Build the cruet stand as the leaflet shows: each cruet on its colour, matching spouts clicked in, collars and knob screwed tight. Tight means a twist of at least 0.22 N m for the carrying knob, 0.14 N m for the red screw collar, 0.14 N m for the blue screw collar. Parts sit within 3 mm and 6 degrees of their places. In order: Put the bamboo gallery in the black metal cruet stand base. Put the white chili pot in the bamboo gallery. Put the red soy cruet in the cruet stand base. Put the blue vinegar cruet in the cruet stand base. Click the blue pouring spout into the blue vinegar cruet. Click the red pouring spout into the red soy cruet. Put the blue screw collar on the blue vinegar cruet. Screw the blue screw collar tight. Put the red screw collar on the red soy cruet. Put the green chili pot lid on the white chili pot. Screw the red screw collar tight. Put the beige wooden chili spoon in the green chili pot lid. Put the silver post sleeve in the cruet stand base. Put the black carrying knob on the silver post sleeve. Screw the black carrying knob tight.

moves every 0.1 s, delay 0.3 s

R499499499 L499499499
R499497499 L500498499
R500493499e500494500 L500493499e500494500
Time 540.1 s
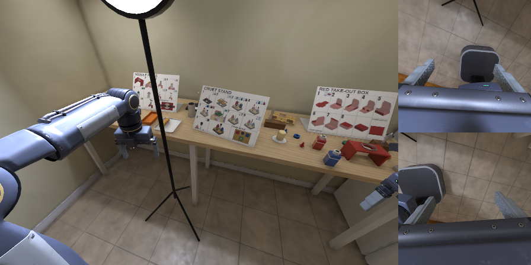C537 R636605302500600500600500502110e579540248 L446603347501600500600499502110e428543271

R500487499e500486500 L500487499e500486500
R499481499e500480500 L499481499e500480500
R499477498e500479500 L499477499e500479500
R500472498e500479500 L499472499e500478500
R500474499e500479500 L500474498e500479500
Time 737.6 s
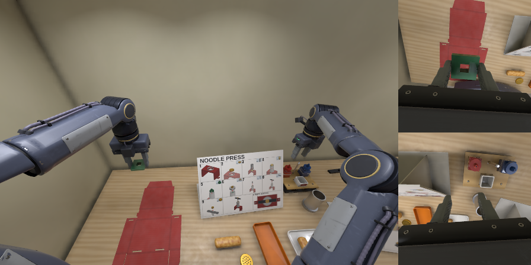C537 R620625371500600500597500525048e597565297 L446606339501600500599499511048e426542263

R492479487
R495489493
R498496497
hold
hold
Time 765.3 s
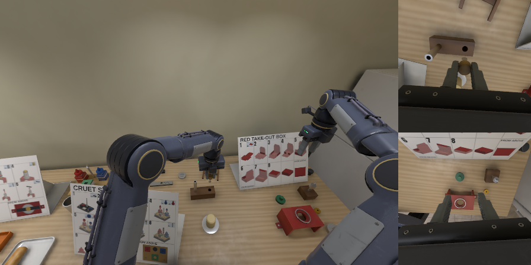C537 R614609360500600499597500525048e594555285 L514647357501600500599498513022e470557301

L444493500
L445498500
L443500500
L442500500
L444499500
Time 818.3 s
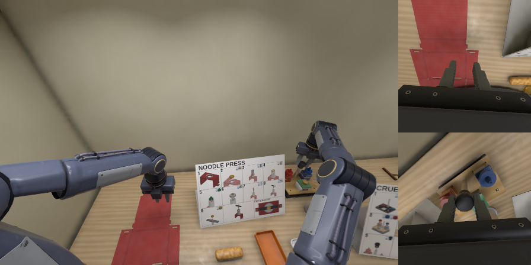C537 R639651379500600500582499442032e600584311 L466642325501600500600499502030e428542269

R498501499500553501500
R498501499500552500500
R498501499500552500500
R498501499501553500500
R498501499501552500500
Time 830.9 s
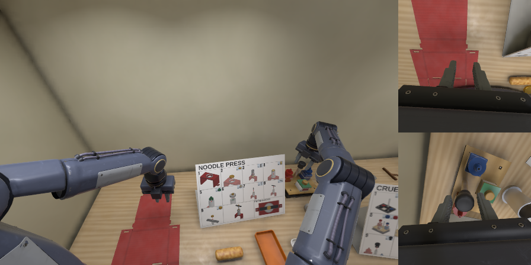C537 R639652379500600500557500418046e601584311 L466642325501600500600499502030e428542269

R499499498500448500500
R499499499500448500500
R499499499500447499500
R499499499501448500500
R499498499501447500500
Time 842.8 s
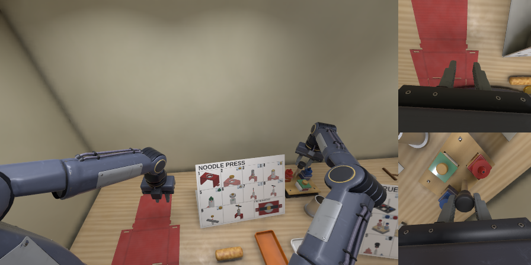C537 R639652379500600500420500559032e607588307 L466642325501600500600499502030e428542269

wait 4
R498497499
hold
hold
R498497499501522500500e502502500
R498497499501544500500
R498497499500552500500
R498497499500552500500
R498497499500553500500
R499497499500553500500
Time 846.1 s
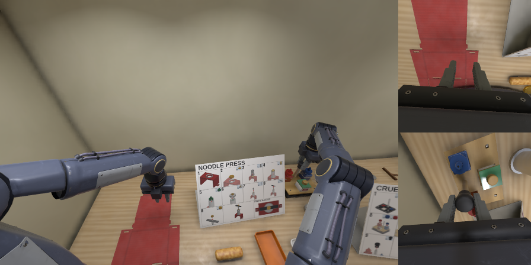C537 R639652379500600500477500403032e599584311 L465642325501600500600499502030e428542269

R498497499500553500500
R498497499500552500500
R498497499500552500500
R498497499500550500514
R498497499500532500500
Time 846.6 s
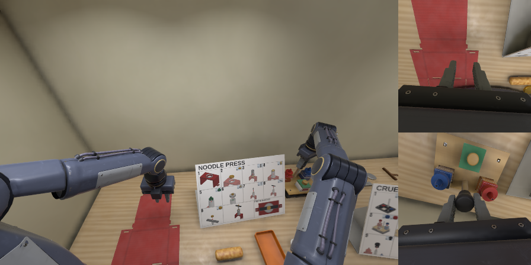C537 R638652379500600500403500475032e596583313 L465642325501600500600499502030e428542269

hold
hold
hold
hold
R500500498500497500500
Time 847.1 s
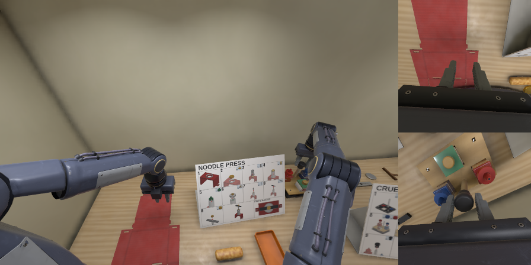C537 R638652379500600500405500532046e595583314 L466642325501600500600499502030e428542269

R500499498500479500500
R500499498500459500500
R499499499500450500500
R499499499500449500500
R499499499500448500500
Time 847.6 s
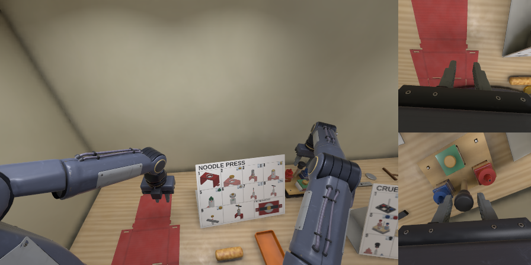C537 R638652379500600500402500519046e595583314 L466642325501600500600499502030e428542269

R499499499500448500500
R499499499500448500500
R499499499500448500500
R499499499500448500500
R499498499500449500500
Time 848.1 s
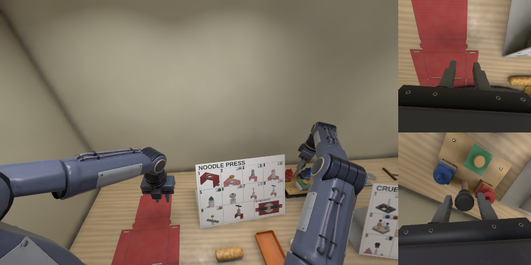C537 R639652379500600500435500424046e598584312 L466642325501600500600499502030e428542269

R499498498500449500500e507503496
R499499498500448500500
R499499499500448500500
R499499499500449500500
R499499499500448500500
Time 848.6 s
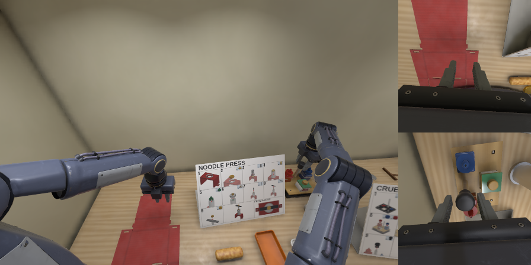C537 R639652379500600500517500401046e600584311 L466642325501600500600499502030e428542269

R499499498500448500500
R498499499500449500500
R499499499500449500500
R499499499500448500500
R499499498500449500500
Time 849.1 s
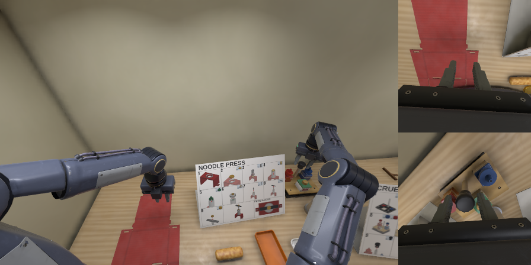C537 R639652379500600500591500460046e602585310 L466642325501600500600499502030e428542269

R499499499500449500500
R499498499500449499500
R499499499500448499500
R499498499501448500500
R500499498500449500500
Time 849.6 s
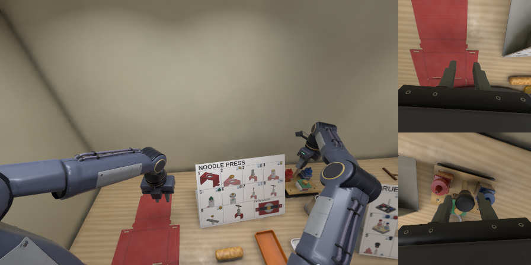C537 R639652379500600500585500552046e604586309 L466642325501600500600499502030e428542269

R499499499500453500500
R499499499500471500500
R499499499500490500500
hold
R499498499500500500460
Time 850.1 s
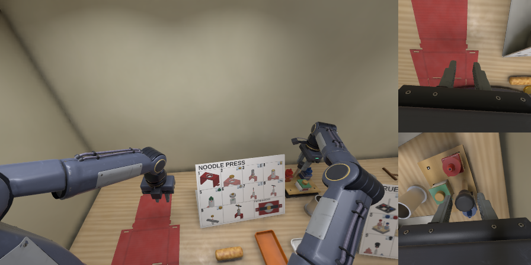C537 R638652379500600500501500600046e605587308 L466642325501600500600499502030e428542269

R499498499500500500460
R499499499500500500460
R499499498500500500460
R499499499501500500490
R499499499501500500490
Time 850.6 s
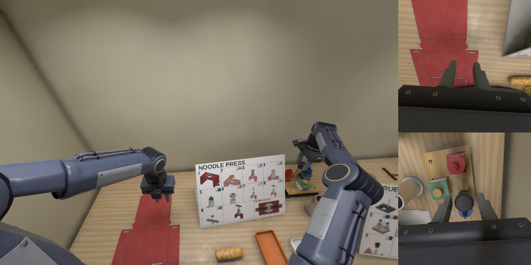C537 R639652379500600500497500600042e605587308 L466642325501600500600499502030e428542269

R499499499501500500490
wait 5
R499499499501522500500
R499499499501544500500
R499499499501553499500
R499499499500552499500
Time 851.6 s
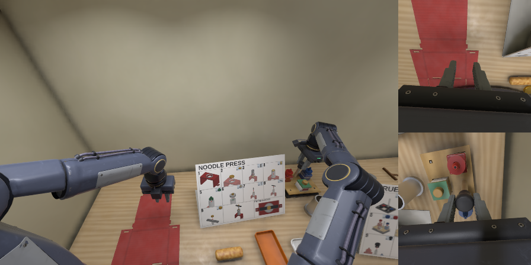C537 R639652379500600500501500600032e605587308 L466642325501600500600499502030e428542269

R499499499500552500500e499501500
R499499499501551500500
R499499499501552499500
R499499499500553499500
R499499499500553499500
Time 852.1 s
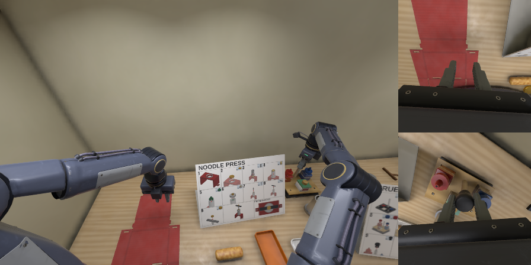C537 R639652379500600500583500556032e604587309 L466642325501600500600499502030e428542269

R498499499500551499500
R498499499500551499500
R498499499500552500500
R498499499500552500500
R498499499499553500500
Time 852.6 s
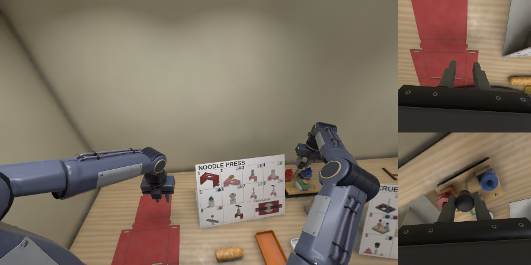C537 R639652379500600500588500452032e602585310 L466642325501600500600499502030e428542269

R498499499499552500500
R498499499500552500500
R498499499500553500500
R498499499499553500500
R498499499499551500500
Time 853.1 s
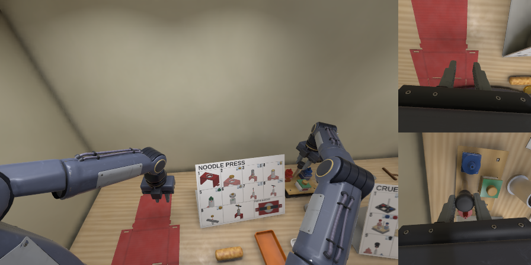C537 R639652379500600500509500400032e600584311 L466642325501600500600499502030e428542269

R498499499500550500500
R498499499500545500500
R498499499500536500500
R498499499500530500500
R498498500500524500500
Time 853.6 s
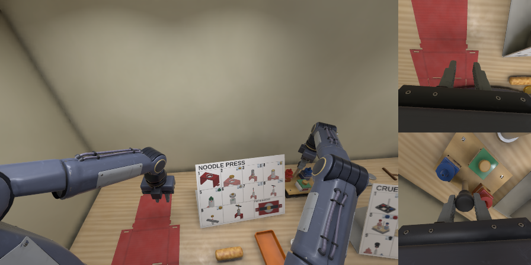C537 R639652379500600500430500429032e598583312 L466642325501600500600499502030e428542269

R499498499500515500500
hold
R499498498500503500500
hold
hold
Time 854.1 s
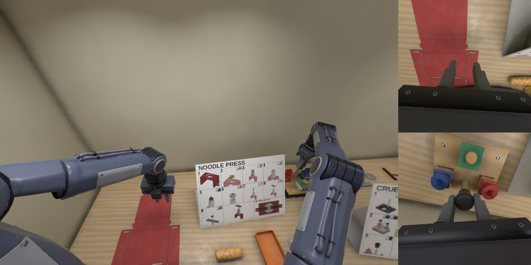C537 R638652379500600500408500462032e596583313 L466642325501600500600499502030e428542269

R499498498500502500515
hold
hold
hold
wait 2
R499496499
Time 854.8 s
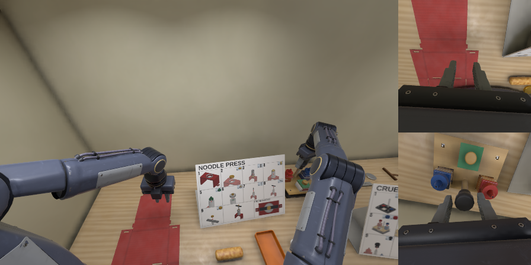C537 R639652379500600500407500463047e596583313 L466642325501600500600499502030e428542269

R499490498
R499485498500500500540
R499484499500500500540
R499488499500500500540
R498494499500500500540
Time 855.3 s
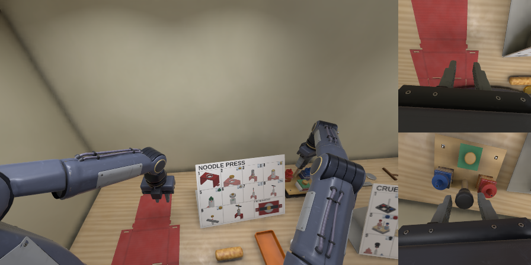C537 R639650379500600500407500464047e596583313 L466642325501600500600499502030e428542269

R499497499500500500540
R499498499500500500530
hold
hold
hold
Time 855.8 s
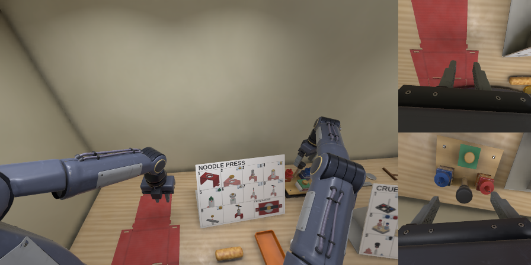C537 R639646379500600500407500464102e596583313 L466642325501600500600499502030e428542269

hold
hold
R499500499
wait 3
R497489495
R493479490
R486470480e494465478
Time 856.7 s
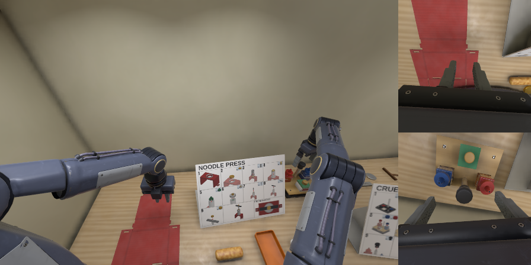C537 R638646379500600500407500464110e596583313 L466642325501600500600499502030e428542269

R479466471
R475465465
R474469462
R473472462
R475474464
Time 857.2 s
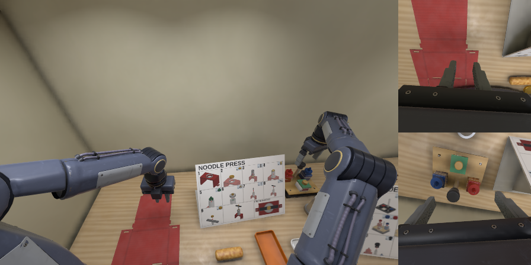C537 R632633370500600500407500464110e593569304 L466642325501600500600499502030e428542269

R481478470
R486484478
R492491488
hold
hold
